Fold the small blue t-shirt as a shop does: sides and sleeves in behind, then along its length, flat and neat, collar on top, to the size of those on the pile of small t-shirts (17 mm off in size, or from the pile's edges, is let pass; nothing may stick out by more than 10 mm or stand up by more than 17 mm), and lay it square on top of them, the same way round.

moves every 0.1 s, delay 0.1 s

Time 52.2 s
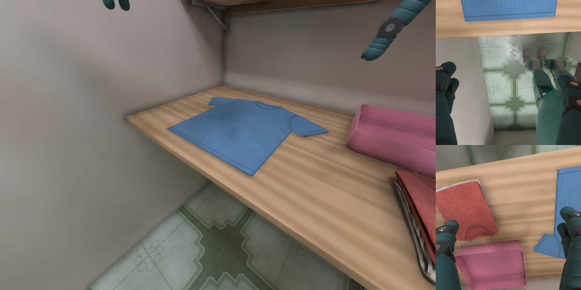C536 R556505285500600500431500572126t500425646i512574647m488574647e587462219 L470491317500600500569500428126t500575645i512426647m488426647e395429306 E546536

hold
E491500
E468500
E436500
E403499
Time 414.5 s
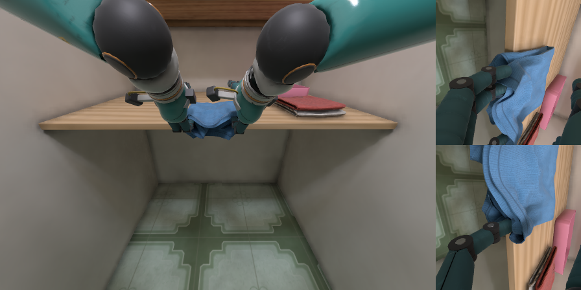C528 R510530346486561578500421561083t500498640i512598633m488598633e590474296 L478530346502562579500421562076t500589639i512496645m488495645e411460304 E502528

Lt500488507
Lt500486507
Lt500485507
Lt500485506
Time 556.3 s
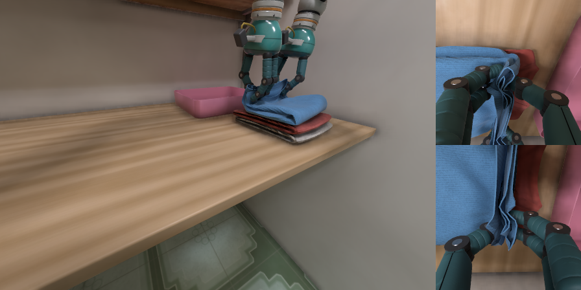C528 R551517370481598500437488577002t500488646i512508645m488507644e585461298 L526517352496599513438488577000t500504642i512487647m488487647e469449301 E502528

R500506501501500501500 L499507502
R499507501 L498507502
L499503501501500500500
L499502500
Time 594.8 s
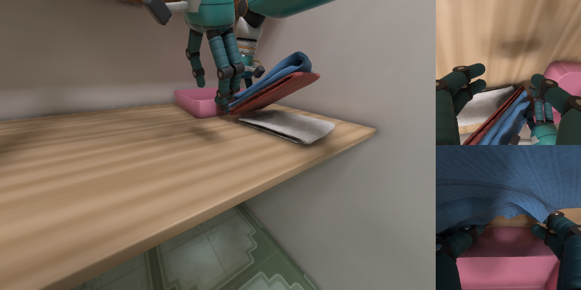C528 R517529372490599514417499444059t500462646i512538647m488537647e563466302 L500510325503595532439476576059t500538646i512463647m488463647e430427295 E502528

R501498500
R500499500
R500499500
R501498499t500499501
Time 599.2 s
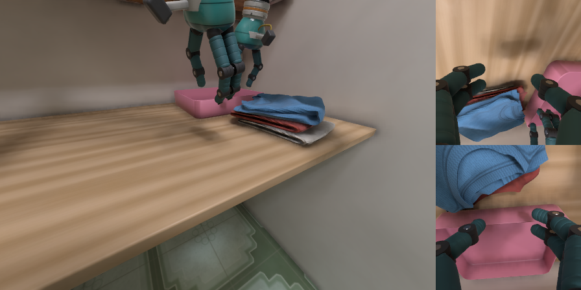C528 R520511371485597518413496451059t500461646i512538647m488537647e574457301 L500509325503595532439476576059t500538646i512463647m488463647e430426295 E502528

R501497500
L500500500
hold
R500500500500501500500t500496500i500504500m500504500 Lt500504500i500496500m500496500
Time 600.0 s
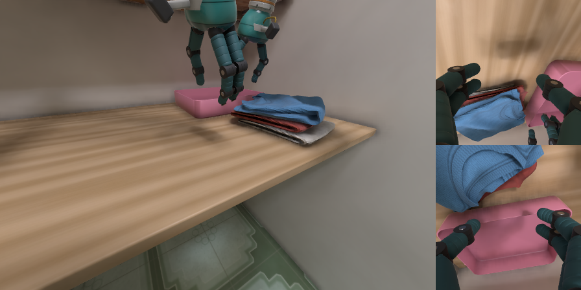C528 R522507371482596520409491460081t500450646i512548647m488548647e578455300 L501509325503595532439476576079t500549646i512453647m488453647e431426295 E502528

R515492506499512507500t500489499i500511499m500511499 L504500501498498497500
R516493506499512507500t500494499 L507499501498499497500
R518495506499512507500i500502500m500502500 L508501501497499497500
R517496506499512507500t500498500 L509500502497499497500
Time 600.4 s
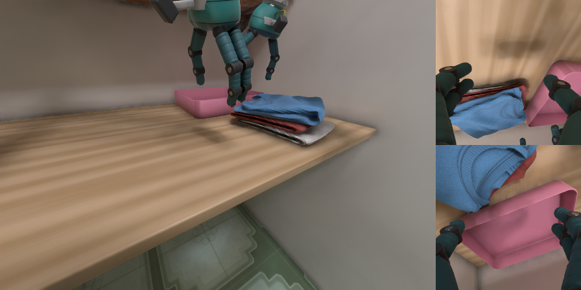C528 R529503374475594522404479479118t500432645i512567646m488566646e585455298 L504509325506595529436482575093t500556646i512445647m488446647e431427296 E502528

R515497506499512507500t500501500 L509500503498499497500
R513499505499511507500t500501500 L510500503498498497500
R513500506498510507500 L512499503497498497500
R514501506498510507500 L513499503497499497500
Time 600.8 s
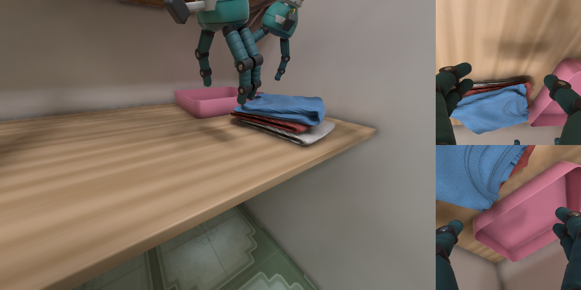C528 R536502377469592526405469496119t500432645i512567647m488567647e590457296 L508509326510596526434487574093t500556646i512445647m488446647e434429297 E502528

R514501506498509507500 L513500504498499497500
R512500506498509506500 L513500504498499497500
R512500505497509506500 L514499504498499497500
R512502504497508506500 L514500505498499498500
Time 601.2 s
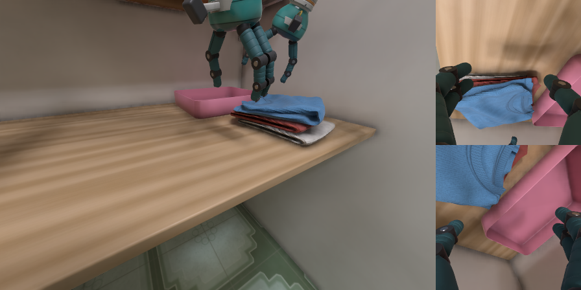C528 R541502379464589527409460511119t500432645i512567647m488567647e593458295 L514509328514597522432493573093t500556646i512445647m488445647e437431298 E502528

R512501505498507505500 L514500505498499498500
R510500505498507505500 L514500504499499498500
R509501505498507505500 L512500503499499498500
R509501504499506505500 L511500503498499498500
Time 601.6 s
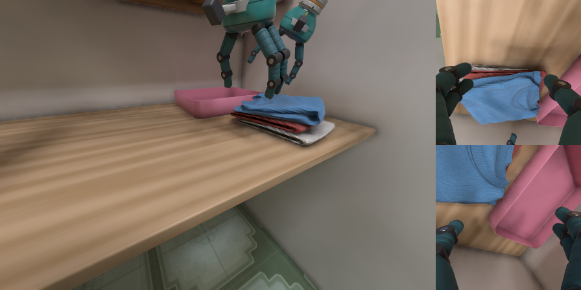C528 R546503381460587528414454521119t500432645i512567647m488567647e594460295 L519509330516597520431496572093t500556646i512445647m488445647e440432299 E502528

R508500504499506504500 L510500503499499498500
R507500503499505503500 L508500503499499498500
L505500502
R501501501
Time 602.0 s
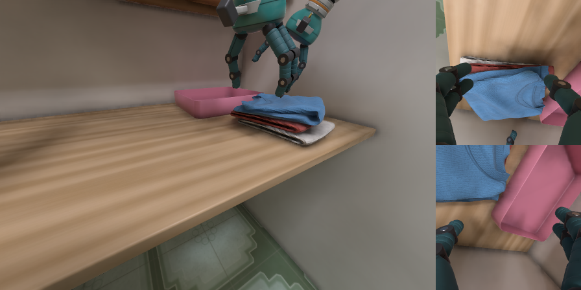C528 R549503383457585530419449530119t500432645i512567647m488567647e596461294 L524509331518597518430500571093t500556646i512445647m488445647e443434300 E502528

hold
R500500500
hold
hold
R499502501 L499503502
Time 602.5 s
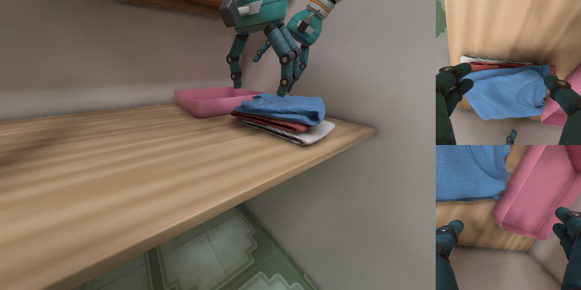C528 R549503383457585530419449530119t500432645i512567647m488567647e596461294 L524509331519597518430500571093t500556646i512445647m488445647e444435300 E502528

R498504502 L498506504500501500500
R496505503 L497508505500502500500
R496506504 L497508506500502500500
R496507503 L496509506
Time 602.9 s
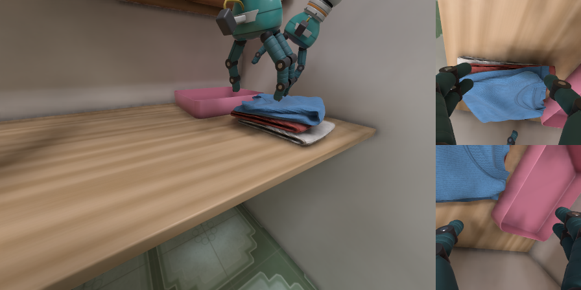C528 R548505384457585530419449530119t500432645i512567647m488567647e594462295 L523512333519597518431500573093t500556646i512445647m488445647e443437301 E502528

R496507503 L496510505500502500500
R496507503500499500500 L497510505500502500500
R496509502e495501502 L497511505500502500500
R497509501 L498511505500502499500
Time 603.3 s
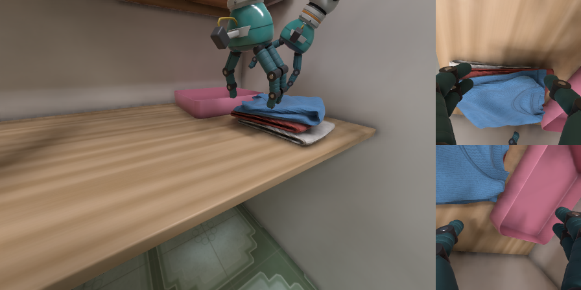C528 R546509385457585529419449529119t500432645i512567647m488567647e591463296 L522516335519597517433500575093t500556646i512445647m488445647e442440302 E502528

R498508501 L499510504500503499500
R499510501 L499511502
R499511501 L500513500500501500500
R499513500 L501514500
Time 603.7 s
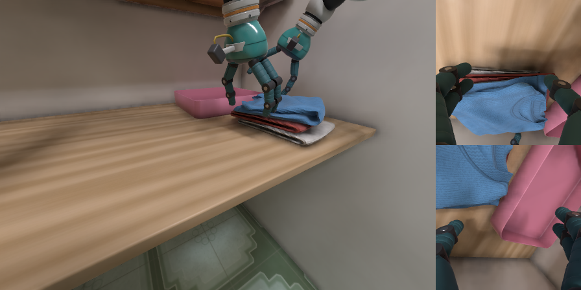C528 R546513386457585529419449529119t500432645i512567647m488567647e591465296 L521521336521596516436501576093t500556646i512445647m488445647e442443303 E502528

R499515500 L501514500
R499514499 L501514500
R499512499 L501512501
R500510499 L500510501
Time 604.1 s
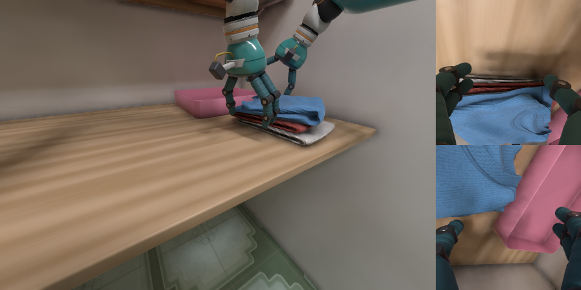C528 R545518385457585529419449529119t500432645i512567647m488567647e591468296 L522527336521596516436501577093t500556646i512445647m488445647e443446303 E502528

R500508499 L500507501
R499505499 L501504501
R499502499 L501502501
R499501498 L501501501
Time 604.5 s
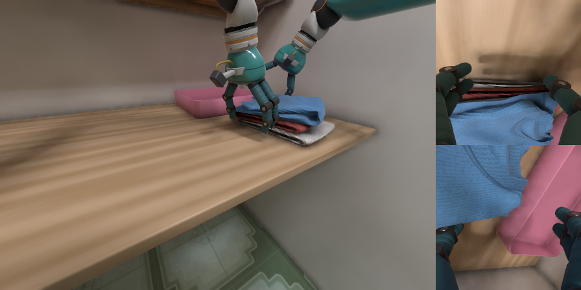C528 R545521385457585529419449529119t500432645i512567647m488567647e591470296 L522529337521596516436501576093t500556646i512445647m488445647e444448304 E502528

R498500498 L502500502
R497500498 L502500502
R496500498
R497500498 L501501501
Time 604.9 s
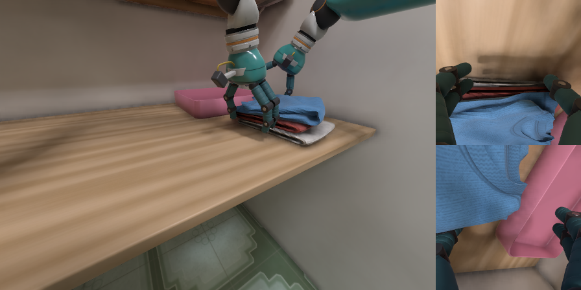C528 R544521384457585530419449529119t500432645i512567647m488567647e592470296 L522530338521596516436501576093t500556646i512445647m488445647e444448304 E502528

R498500497
R498501498 L501501501
R498501498 L501500501
L501500501
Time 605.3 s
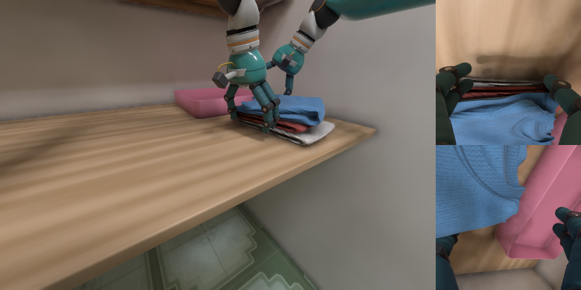C528 R543521383457585530419449529119t500431645i512567647m488567647e593470295 L523530338521596516436501576093t500556646i512445647m488445647e445449304 E502528

hold
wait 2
R498500498 L501501501
R498501497t500501501 L502501501
R498501497 L502500501
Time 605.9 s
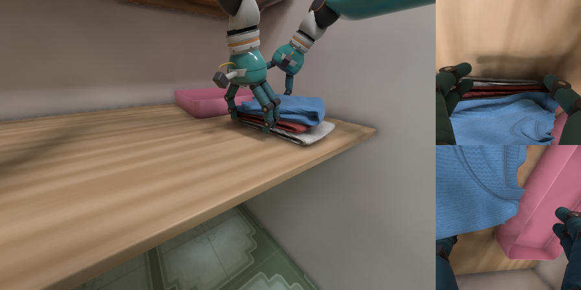C528 R543521383457585530419449529120t500431645i512567647m488567647e593470295 L523530338521596516435501576094t500556646i512445647m488445647e445449304 E502528

R497501497499500501500 L502500501
L502500502
R496501497 L502499502
R495501497t500503501 L503499502
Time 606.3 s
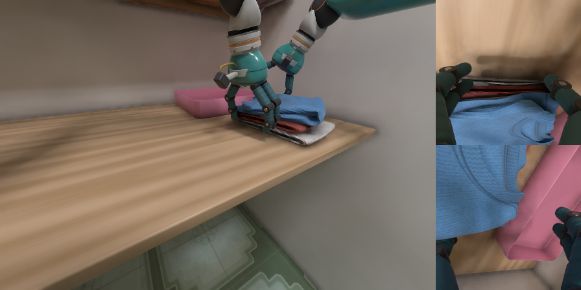C528 R543521382457585529418450528120t500430645i512567647m488567647e594470295 L523530338520597516435501576094t500556645i512445647m488445647e446449304 E502528

hold
Rt500504501
Rt500505501
L502499502
hold
R496500498t500506502 Lm500499500
L503498502
L503497502
R496499498
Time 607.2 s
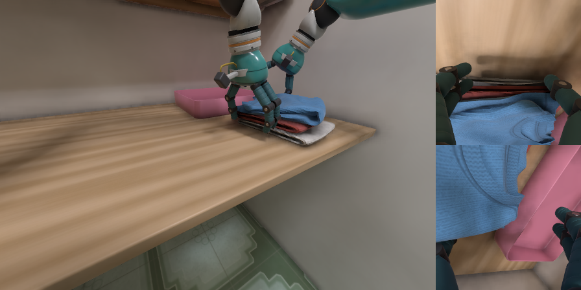C528 R542521382457586529418450527120t500430645i512567647m488567647e594470295 L523530338520597516435501576094t500556645i512445647m488445647e446449304 E502528

R496499497t500506502
R497500496 L504498502
R499500496499503501500t500507502 L505498501501502499500
R499500495t500507501 L505498501
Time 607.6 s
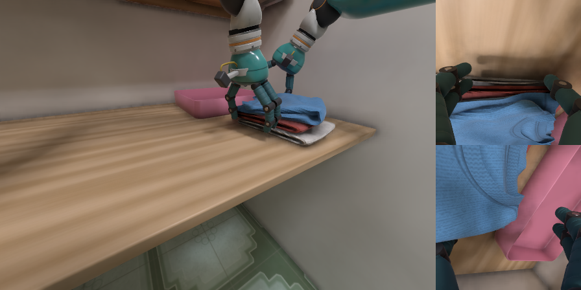C528 R543521382457586529418450527120t500430645i512567647m488567647e595470295 L524530338520597516435501576094t500556646i512445647m488445647e446449304 E502528

R500501495499503502500e508497497 L505498500500502499500
R501501494499503502500 L505498499500502499500e504498500
R501500494 L506498499501503499500m500501501
R501499494499503501500 L506498499
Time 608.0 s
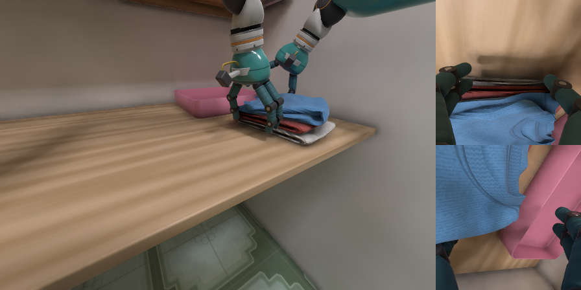C528 R545521380458585530419450529118t500432645i512567647m488567647e599468293 L525529337520597515437501577094t500556646i512445647m488445647e447448304 E502528

R500500494 L506499499m500501500
R500500495499503502500 L506499500500502499500
R500500496
R498500497499503502500t500504502 L504499501501502500500
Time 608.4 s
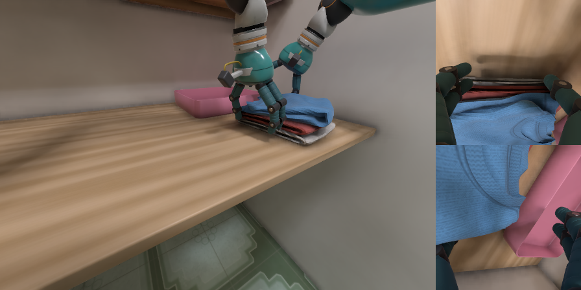C528 R547521379459585531419450530118t500432645i512567647m488567647e601468292 L526530336521597515438501579094t500556646i512445647m488445647e448448304 E502528

R497500497
hold
R496501498 L503499502
R497501499
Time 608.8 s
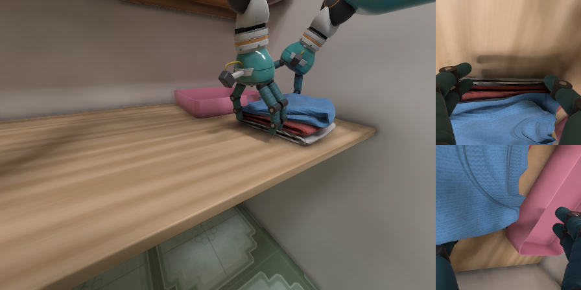C528 R547521378459585532420449531119t500431646i512567647m488567647e602468291 L526530336520597515439501579094t500556646i512445647m488445647e448448304 E502528

hold
L503500502
R496501498
hold
Rt500504501
hold
R496501497 L503500501
L504499500
R497501497 L504499500
